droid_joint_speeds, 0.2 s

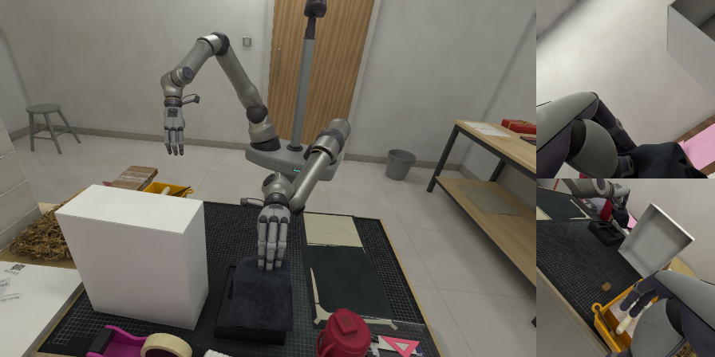R joints 5 19 98 9 33 -50, 519 -302 203, 0 1 -100, 83 55 0, 60, tips 16 13 137, 26 89 138, 6 90 138, -15 90 133. L joints 0 72 48 -151 42 137, 898 228 207, 75 27 -60, -56 -21 -80, 5, tips 11 -34 137, 22 -53 137, 5 -58 141, -12 -53 133. Camera 1281 369 654, -81 -31 -50, -40 91 7

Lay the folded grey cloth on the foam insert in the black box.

[0.00, 0.00, 0.00, 0.00, 0.00, 0.00, 0.43, 0.000, 0.000, 0.000, 0.000, 0.000, 0.000, 0.000, 0.000, 0.000, 0.000, 0.000, 0.000, 0.06, -0.02, 0.28, -0.17, 0.14, 0.19, 1.00, 0.000, 0.000, 0.000, 0.000, 0.000, 0.000, 0.000, 0.000, 0.000, 0.000, 0.000, 0.000]
